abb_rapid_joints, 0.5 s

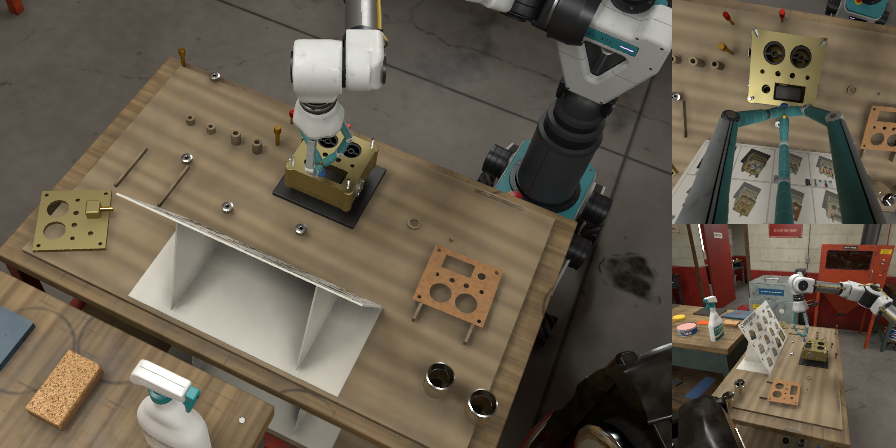R joints 138 39 -112 72 117 -108 -43, 681 -346 162, -19 -3 -98, 29 95 -8, 2, tips 0 -6 199, 6 4 199, -8 5 199. Torso joints 153. Base. Camera 1451 65 1250, -51 -24 -83, -51 86 7
MoveAbsJ [138.4,39.2,-111.6,72.0,117.0,-107.6,-42.5], vmax, fine, tool0;
g_MoveTo 1.9;
Set_thumb [0.0,-5.9,199.1];
Set_index [5.6,3.5,199.3];
Set_middle [-8.1,5.0,199.2];
Set_torso [153.3];
Set_base [0.0,0.0,0.0];

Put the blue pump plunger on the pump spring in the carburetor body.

MoveAbsJ [138.0,41.7,-113.2,71.6,116.4,-110.7,-43.1], vmax, fine, tool0;
g_MoveTo 0.0;
Set_thumb [0.0,1.7,196.6];
Set_index [-5.7,-1.8,194.5];
Set_middle [5.0,-2.2,194.1];
